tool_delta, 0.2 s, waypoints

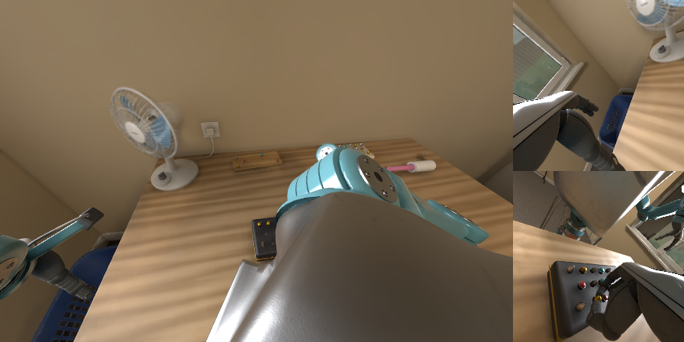R 156 505 325, -4 100 -4, -68 -6 -73, 2, tips 18 34 106, 19 58 108, 7 45 63. L -335 336 100, 0 100 0, 93 0 -38, 96, tips 15 12 123, 21 -106 124, 4 -106 125. Base. Head -68 42. Camera 562, 0 67 75, 100 0 0

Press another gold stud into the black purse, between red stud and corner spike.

R501501505500500500498t500504498i501494497m500500500 L500500500500500500500 B500500500 E501500
